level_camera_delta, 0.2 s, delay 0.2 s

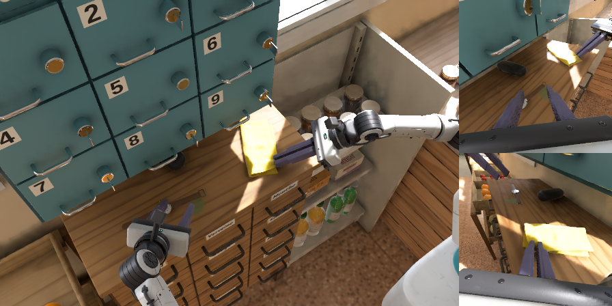R 123 1055 681, -83 56 -3, -4 0 100, 7. L -141 984 501, 16 58 80, 98 0 -20, 55. Camera 1074, -1 83 56, 100 1 0

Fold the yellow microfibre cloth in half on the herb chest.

R498489498501498497495 L500500500
